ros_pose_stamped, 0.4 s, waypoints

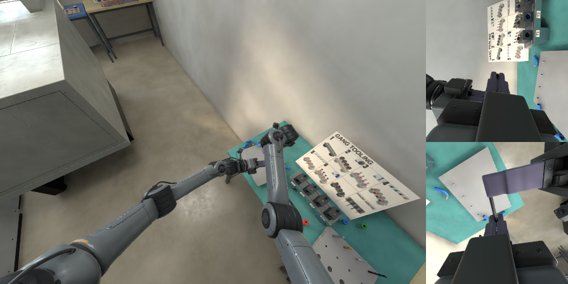R 647 -170 1093, 11 14 -98, -37 93 8, 6. L 575 -191 1090, 38 -92 -8, 12 14 -98, 6. Base. Head 15 60. Camera 225 17 1795, 49 13 -86, 26 -97 0
right_pose: {position: {x: 0.6466, y: -0.1704, z: 1.0930}, orientation: {x: -0.185, y: 0.979, z: 0.056, w: 0.069}}
right_gripper: {position: 0.0062}
left_pose: {position: {x: 0.5747, y: -0.1905, z: 1.0895}, orientation: {x: -0.084, y: 0.730, z: -0.651, w: 0.188}}
left_gripper: {position: 0.0055}
base: {forward: 0.0000, left: 0.0000, turn_left: 0.000}
head: {pan: 0.260, tilt: 1.039}

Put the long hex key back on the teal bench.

right_pose: {position: {x: 0.6467, y: -0.1708, z: 1.0965}, orientation: {x: -0.185, y: 0.979, z: 0.056, w: 0.068}}
right_gripper: {position: 0.0203}
left_pose: {position: {x: 0.5748, y: -0.1904, z: 1.0898}, orientation: {x: -0.084, y: 0.730, z: -0.651, w: 0.189}}
left_gripper: {position: 0.0000}
base: {forward: -0.0001, left: -0.0001, turn_left: 0.000}
